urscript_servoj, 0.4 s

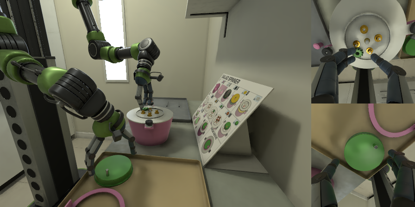R joints 13 4 76 39 -66 104, 511 -259 49, 0 0 -100, -64 -77 0, 116, tips 0 -67 145, 12 66 147, -12 66 147. L joints -20 16 78 38 -85 103, 529 -13 154, 0 2 -100, -12 -99 -2, 35, tips 0 27 146, 12 -25 147, -12 -26 147. Torso joints 800. Base. Camera 727 -580 336, -24 93 -29, 97 25 -1
servoj([0.2353, 0.0668, 1.3299, 0.6874, -1.1435, 1.8089]) # right
rq_move(21) # right
set_thumb([0.000, -0.067, 0.145]) # right
set_index([0.012, 0.066, 0.147]) # right
set_middle([-0.012, 0.066, 0.147]) # right
servoj([-0.3523, 0.2823, 1.3623, 0.6614, -1.4825, 1.8008]) # left
rq_move(184) # left
set_thumb([0.000, 0.027, 0.146]) # left
set_index([0.012, -0.025, 0.147]) # left
set_middle([-0.012, -0.026, 0.147]) # left
set_torso([0.800])
set_base([0.000, 0.000, 0.0000])

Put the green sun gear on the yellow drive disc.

set_index([0.012, 0.065, 0.147]) # right
set_middle([-0.012, 0.065, 0.147]) # right
servoj([-0.3268, 0.3054, 1.3264, 0.6808, -1.6840, 1.5265]) # left
rq_move(183) # left
set_middle([-0.012, -0.025, 0.147]) # left
set_base([0.000, 0.000, -0.0001])
